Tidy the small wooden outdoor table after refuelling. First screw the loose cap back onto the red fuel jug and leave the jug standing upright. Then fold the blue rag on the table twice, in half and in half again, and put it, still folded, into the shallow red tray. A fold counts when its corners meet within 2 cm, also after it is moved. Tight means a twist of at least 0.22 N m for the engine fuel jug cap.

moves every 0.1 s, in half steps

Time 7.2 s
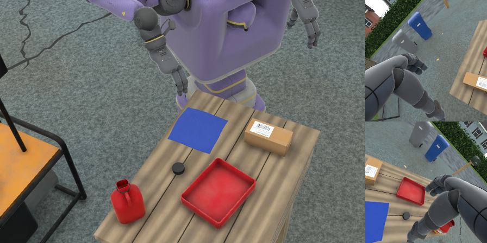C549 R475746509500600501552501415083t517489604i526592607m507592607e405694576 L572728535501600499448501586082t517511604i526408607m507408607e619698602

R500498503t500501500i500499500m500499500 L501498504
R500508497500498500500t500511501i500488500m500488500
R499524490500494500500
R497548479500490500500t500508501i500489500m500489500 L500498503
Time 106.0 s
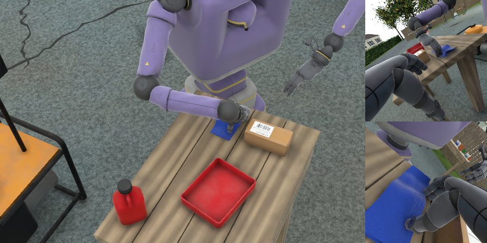C549 R527823529502600502555497583063t528501605i526579607m507579607e450775534 L582809561465594495560526575082t517511604i526408607m507408607e648729624

hold
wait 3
R498502504499504501500
R497502508499516501500
R494502514500530500500
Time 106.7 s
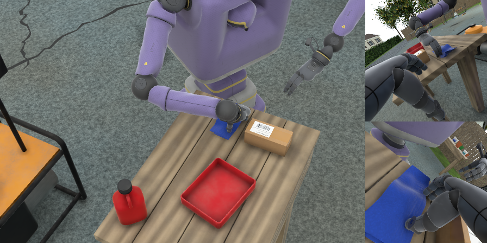C549 R527823529501600502562497579062t528501605i526579607m507579607e448775534 L582809561465594495560526575082t517511604i526408607m507408607e648729624

R492502515500534500500
R491502516500534500500
R492502518500536500500
R493502519500536500500
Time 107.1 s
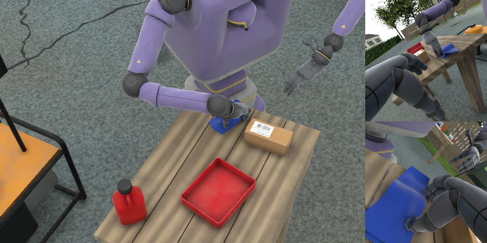C549 R525823532502600502580497560062t527500605i526578607m507578607e440774538 L582809561465594495560526575082t517511604i526408607m507408607e648729624

R493502519500536500500
R492502518500534500500
R495504518500534500500
R496504517500536500500
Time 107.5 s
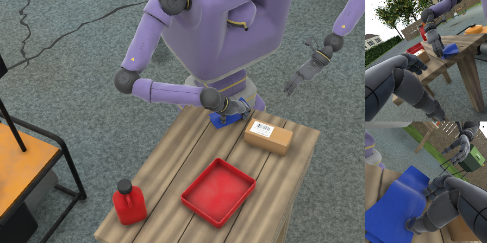C549 R524823536503600501593497537063t527500605i526578607m507578607e433773541 L582809561465594495560526575082t517511604i526408607m507408607e648729624

R496502517500536500500
R498502515500536500500
R501502513500534500500
R501504510500534500500
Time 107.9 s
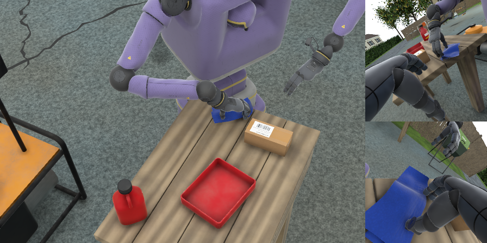C549 R524823538503600501599497513063t527500605i526578607m507578607e429773544 L582809561465594495560526575082t517511604i526408607m507408607e648729624

R501504510500536500500
R502502511500536500500
R502502511500536500500
R502502511500536500500
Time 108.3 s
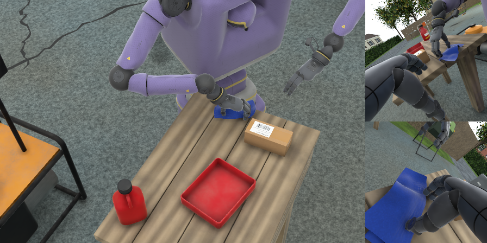C549 R525823539503600500599497486063t527500605i526579607m507579607e427777549 L582809561465594495560526575082t517511604i526408607m507408607e648729624

R502502511499536499500
R504502510499534499500
R504502513500532500500
R506502516500528500500
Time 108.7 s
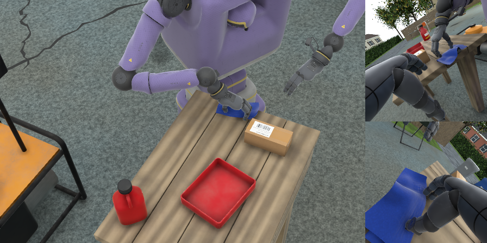C549 R526823541503600499593497463064t527499605i526579607m507579607e428783554 L582809561465594495560526575082t517511604i526408607m507408607e648729624

R509502522500518500500
R513504526500510500500
R512502529499508499500
R511502528500508500500
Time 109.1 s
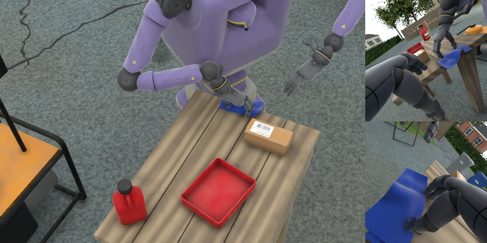C549 R529823546503600498590497456064t527500605i526579607m507579607e432788559 L582809561465594495560526575082t517511604i526408607m507408607e648729624

R510504526500506500500
R509504522500504500500
hold
R501502507
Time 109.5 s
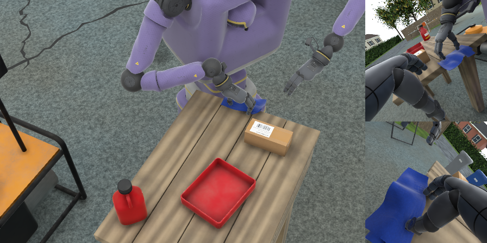C549 R530823549502600498589497454064t527500605i526579607m507579607e434791561 L582809561465594495560526575082t517511604i526408607m507408607e648729624

hold
hold
hold
hold
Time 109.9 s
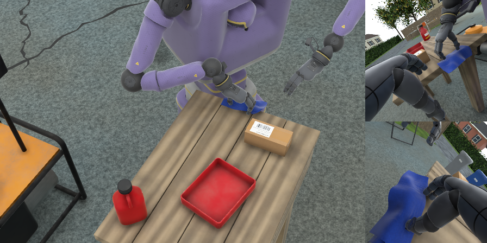C549 R530823549502600498589497454064t527500605i526579607m507579607e434791561 L582809561465594495560526575082t517511604i526408607m507408607e648729624

hold
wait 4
R495504497500502497500
R485504486
R480504478499502499500
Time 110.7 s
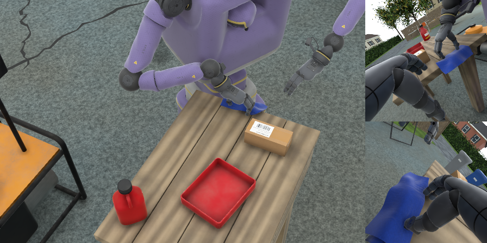C549 R529823547504600499588496453063t530500605i526579607m507579607e433790561 L582809561465594495560526575082t517511604i526408607m507408607e648729624

R476502473
R475504472
R476504473
R476504473497496500500
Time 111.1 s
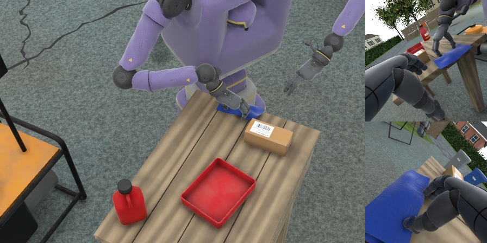C549 R524823542504600499588496453063t531500605i526579607m507579607e428785559 L582809561465594495560526575082t517511604i526408607m507408607e648729624

R476504473497490500500
R473504473499486501500
R473504473500480500500
R473502473499476499500
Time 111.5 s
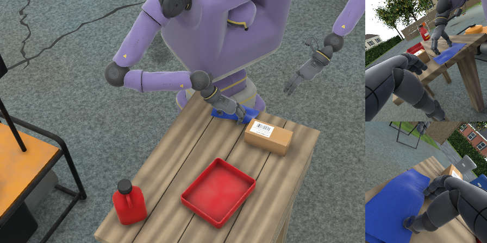C549 R520823536504600500593496464063t531500605i526579607m507579607e423777554 L582809561465594495560526575082t517511604i526408607m507408607e648729624

R476502473497476500500
R479504473497474500500
R480504475497468500500
R480504475499466501500
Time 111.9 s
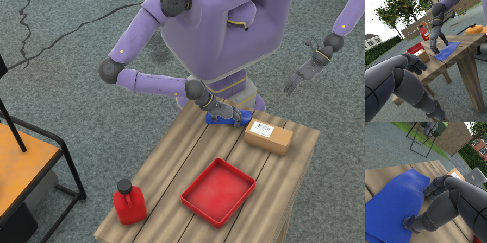C549 R516823530504600500599496485063t531500605i526579607m507579607e420768549 L582809561465594495560526575082t517511604i526408607m507408607e648729624

R483504475500464500500
R485504474499464499500
R485502474499464499500
R484504476497466500500
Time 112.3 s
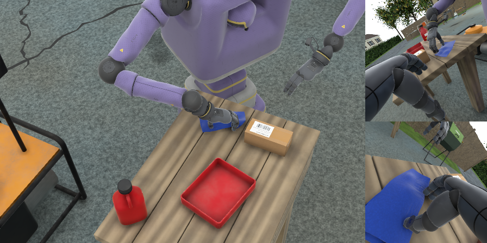C549 R513823525504600501599496511063t531501605i526579607m507579607e421764544 L582809561465594495560526575082t517511604i526408607m507408607e648729624

R488504481499472499500
R491502487500480500500
hold
R497502500499496499500
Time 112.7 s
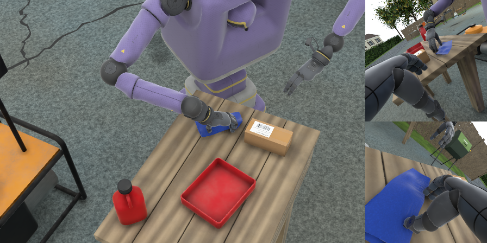C549 R512823522504600502597496522063t530501605i526579607m507579607e423764543 L582809561465594495560526575082t517511604i526408607m507408607e648729624

hold
hold
hold
R498484507499498501500
R496468514497498503500
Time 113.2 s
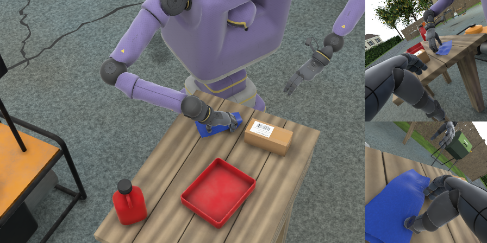C549 R511822523503600501597497523063t529501605i526579607m507579607e423764543 L582809561465594495560526575082t517511604i526408607m507408607e648729624

R494462527497498503500
R491468535498500504500
R493482528
R496492514
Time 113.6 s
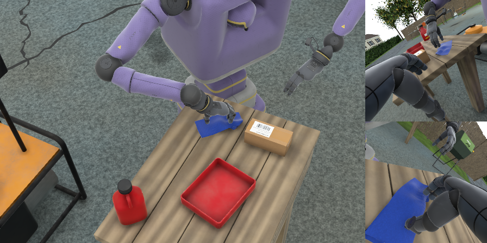C549 R510816528501600500597500523063t528501605i526579607m507579607e420759543 L582809561465594495560526575082t517511604i526408607m507408607e648729624

hold
hold
R500496508
R496494514
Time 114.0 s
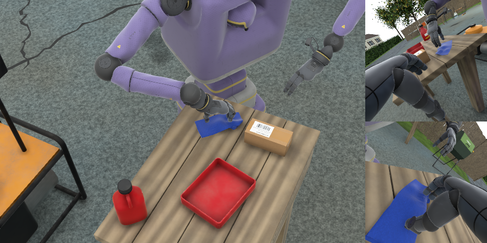C549 R510815529501600500597499523063t528501605i526579607m507579607e419759543 L582809561465594495560526575082t517511604i526408607m507408607e648729624

R497496511501500501500
hold
hold
hold
Rt499512501i500488500m500488500
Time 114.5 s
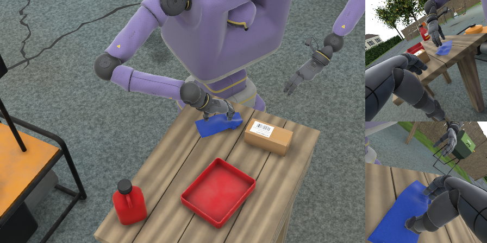C549 R509815530500600501597500523063t528501605i526579607m507579607e419758543 L582809561465594495560526575082t517511604i526408607m507408607e648729624

hold
hold
hold
hold
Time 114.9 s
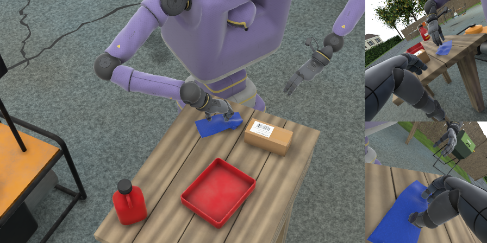C549 R509815530500600500597500523040t527512606i526567607m507567607e419758543 L582809561465594495560526575082t517511604i526408607m507408607e648729624

hold
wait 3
R503504500499498499500
R509514495500498497500
R509524495502498496500
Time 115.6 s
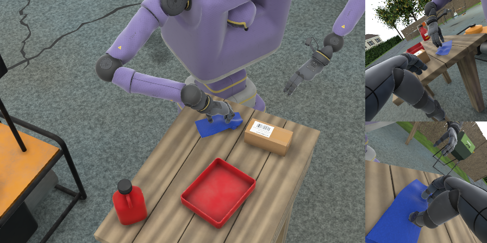C549 R511818529502600501597498524039t527513606i526567607m507567607e420760543 L582809561465594495560526575082t517511604i526408607m507408607e648729624

R504530499500498497500
R500526503
R499514501
R500506503
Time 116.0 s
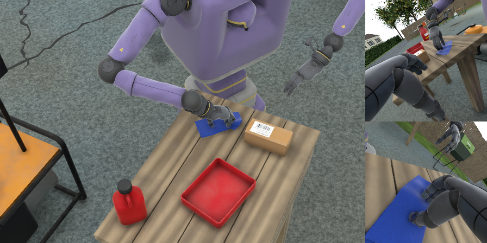C549 R511822529503600501597497525039t527513606i526567607m507567607e421763544 L582809561465594495560526575082t517511604i526408607m507408607e648729624

R500506503
hold
R499504501
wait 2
Rt499515500i500492501m500492501
Rt499516500
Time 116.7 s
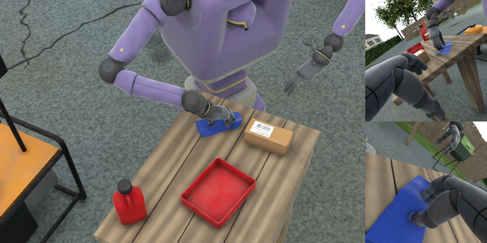C549 R511822529503600501597497525036t527514606i526565607m507565607e421763544 L582809561465594495560526575082t517511604i526408607m507408607e648729624

Rt499516500i500492501m500492501
Rt500514498i500490499m500490499
Ri500490499m500490499
Ri500490498m500490498
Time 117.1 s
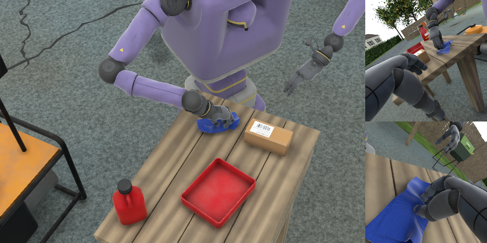C549 R511822529503600501597497525009t527530606i526555607m507555607e421763544 L582809561465594495560526575082t517511604i526408607m507408607e648729624

Ri500490498m500490498
Ri500492498m500492498
hold
hold
hold
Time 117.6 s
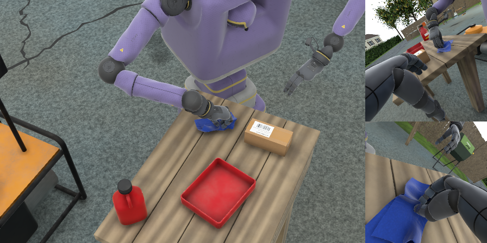C549 R511823529503600501597497525003t527531606i526549606m507549606e421763544 L582809561465594495560526575082t517511604i526408607m507408607e648729624

R500484503500500503500
R503466503500500506500
R507452502498500504500
R507448505498500504500
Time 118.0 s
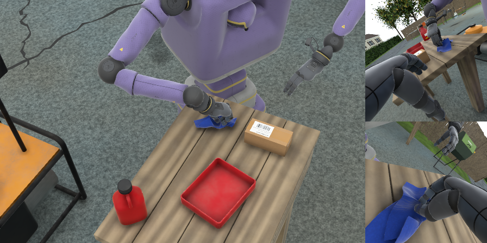C549 R512817529500600500597500525001t526531605i526547606m507547606e422762543 L582809561465594495560526575082t517511604i526408607m507408607e648729624

R508450506498500507500
R510454505498500507500
R510464505498500507500
R507476505
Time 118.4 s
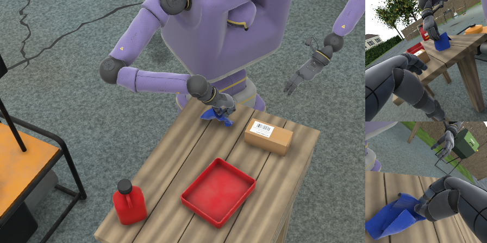C549 R514808529495600499597505525000t526531605i526547606m507547606e423760540 L582809561465594495560526575082t517511604i526408607m507408607e648729624

R505488503500500503500
R501494501
hold
hold
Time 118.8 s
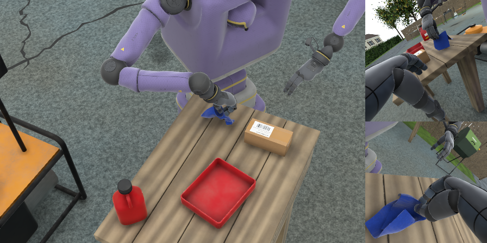C549 R514806530494600499597506525001t526531605i526547606m507547606e424760539 L582809561465594495560526575082t517511604i526408607m507408607e648729624

hold
hold
hold
hold
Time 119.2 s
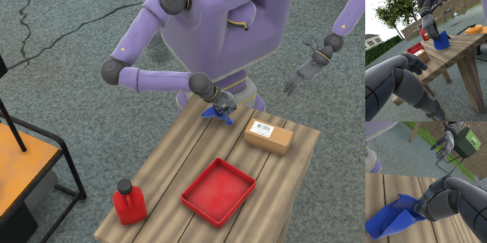C549 R514806529494600499597506525001t526531605i526547606m507547606e424760539 L582809561465594495560526575082t517511604i526408607m507408607e648729624

hold
hold
hold
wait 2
R487506501497500508500
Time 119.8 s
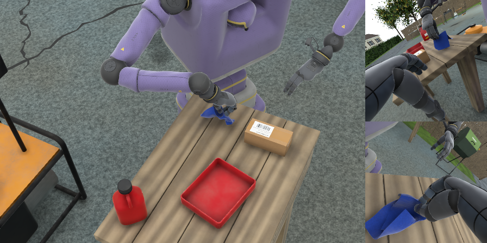C549 R514807529493600499597507525000t526531605i526547606m507547606e424760539 L582809561465594495560526575082t517511604i526408607m507408607e648729624

R475516496495500515500
R468522494495500515500
R465528494498500510500
R464532492500500503500
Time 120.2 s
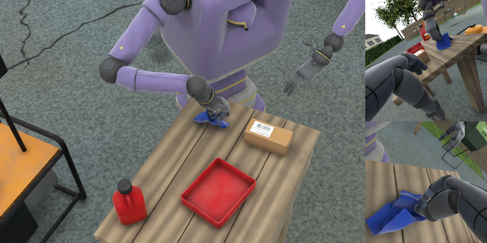C549 R507812528484599496595516525000t526531605i526547606m507547606e423759540 L582809561465594495560526575082t517511604i526408607m507408607e648729624

R465532494500500497500
R468532494502500487500
R469532493504500480500
R475526496505500482500
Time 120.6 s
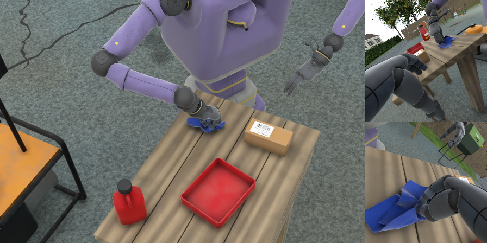C549 R500820526494600499597506525000t526531605i526547606m507547606e416755544 L582809561465594495560526575082t517511604i526408607m507408607e648729624

R482520498504500486500
R492510500
R496502501500500497500
hold
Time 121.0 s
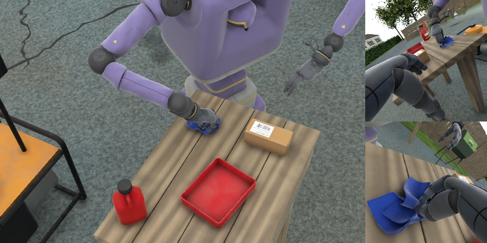C549 R498822526500600500597500525000t526531605i526547606m507547606e414754546 L582809561465594495560526575082t517511604i526408607m507408607e648729624

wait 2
R500498503
Rt500491501i500507501m500507501
Rt502483501i500508500m500508500
Rt502478501i500510501m500510501
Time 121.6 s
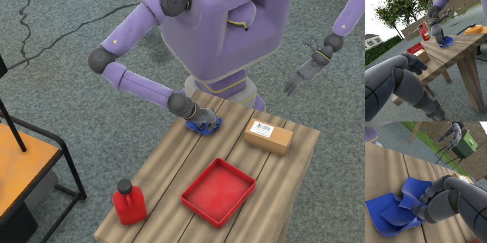C549 R498822526499600500597501525015t527523606i526553606m507553606e414754546 L582809561465594496560526575082t517511604i526408607m507408607e648729624

Rt502478500i500511501m500511501
Rt500481499i500512502m500512502
Ri500512501m500512501
Rt500493499i500512500m500512500
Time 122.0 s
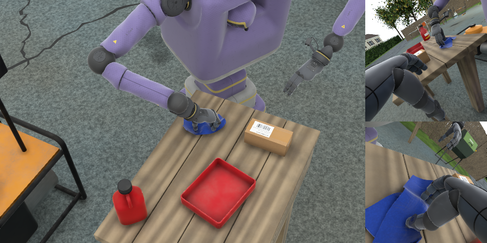C549 R498822526499600500597501525047t528502606i526565607m507565607e414754546 L582809561465594495560526575082t517511604i526408607m507408607e648729624

Ri500511500m500511500
Ri500511499m500511499
Ri500508499m500508499
hold
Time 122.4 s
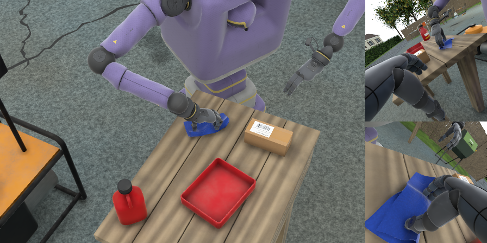C549 R498822526499600500597501525061t528501605i526577606m507577606e414754546 L582809561465594495560526575082t517511604i526408607m507408607e648729624

hold
Ri500501500m500501500
hold
R501496501
R503482503
R505468503
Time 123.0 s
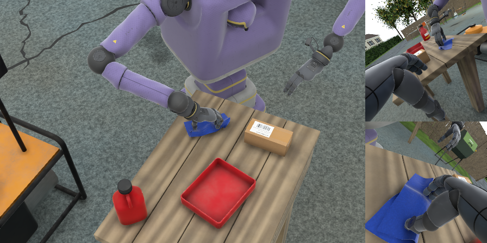C549 R499820526499600500597501525062t528501605i526579606m507579606e414753546 L582809561465594495560526575082t517511604i526408607m507408607e648729624

R510468505
R512476505
R510486505
hold
